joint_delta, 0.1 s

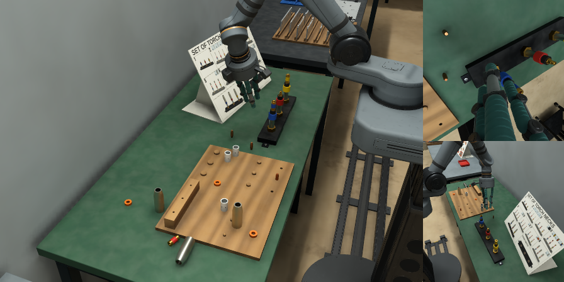R joints 14 -25 35 118 -42 50 -2, 496 -80 162, -13 -36 -92, 42 -86 27, 29. Torso joints 872. Base. Camera 165 1161 892, 29 -76 -58, -93 -36 0

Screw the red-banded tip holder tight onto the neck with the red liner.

R447494554440491556267500
